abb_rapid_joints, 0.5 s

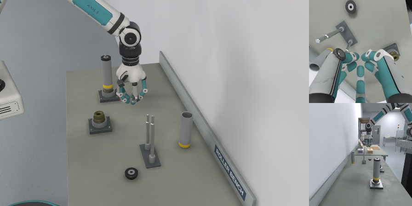R joints 25 24 107 0 50 -103, 523 -218 256, 0 0 -100, 22 98 0, 20, tips 0 -19 145, 16 -6 145, 10 14 145, -10 14 145, -16 -5 145. Torso joints 746. Base. Camera 60 -1098 883, 45 71 -54, 85 -53 2
MoveAbsJ [25.4,23.7,106.7,0.2,49.7,-103.1], vmax, fine, tool0;
g_MoveTo 20.1;
Set_thumb [0.0,-18.7,145.3];
Set_index [16.2,-5.5,144.5];
Set_middle [10.5,14.4,144.9];
Set_ring [-10.3,14.4,145.0];
Set_little [-16.0,-5.3,144.5];
Set_torso [746.3];
Set_base [0.0,0.0,0.0];

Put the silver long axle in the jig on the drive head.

MoveAbsJ [33.3,31.3,91.4,0.2,57.0,-109.0], vmax, fine, tool0;
g_MoveTo 25.6;
Set_thumb [0.0,-20.8,146.4];
Set_index [20.1,-6.8,146.3];
Set_middle [12.0,16.8,146.6];
Set_ring [-12.4,17.0,146.7];
Set_little [-19.8,-6.7,146.3];
Set_base [0.0,-0.1,0.0];
